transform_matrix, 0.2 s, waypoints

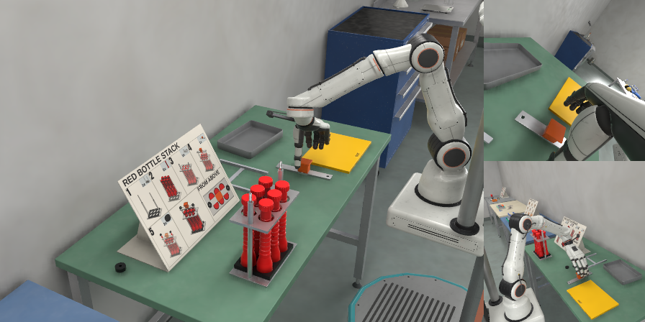R 537 110 83, 1 -5 -100, 13 -99 5, 130, tips 21 -9 177, 30 143 178, 6 142 178, -17 141 173, -39 142 149. Base. Camera -229 1718 1052, 47 -73 -49, -84 -54 0
matrix: 0.991 0.133 0.009 0.537 0.133 -0.990 -0.050 0.110 0.002 0.051 -0.999 0.083; gripper: 0.130; thumb: 0.021 -0.009 0.177; index: 0.030 0.143 0.178; middle: 0.006 0.142 0.178; ring: -0.017 0.141 0.173; little: -0.039 0.142 0.149
base: 0.000 0.000 0.000

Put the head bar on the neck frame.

matrix: 0.991 0.133 0.009 0.536 0.134 -0.990 -0.050 0.110 0.002 0.051 -0.999 0.083; gripper: 0.136; thumb: 0.021 -0.015 0.176; index: 0.033 0.149 0.177; middle: 0.009 0.148 0.178; ring: -0.015 0.063 0.133; little: -0.031 0.071 0.142
